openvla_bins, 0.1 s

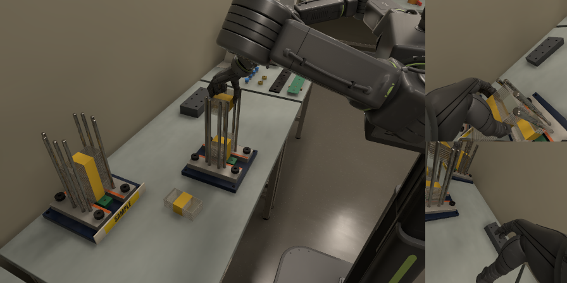R 169 -296 1119, -1 79 61, -100 -2 1, 77, tips 13 -6 105, 20 84 105, 6 83 105, -9 34 55, -18 33 50. L 36 -133 879, -1 79 61, 91 26 -33, 50, tips 12 -7 105, 20 -69 105, 5 -69 105, -8 -36 47, -18 -35 43. Base. Camera 691, 1 -79 -61

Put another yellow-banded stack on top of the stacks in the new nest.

128 128 128 128 128 128 243 128 128 128 128 128 128 128 128 128 128 128 128 128 128 128 128 132 131 128 128 128 110 128 128 128 128 128 128 128 128 128 128 128 128 128 128 128 128 128 128
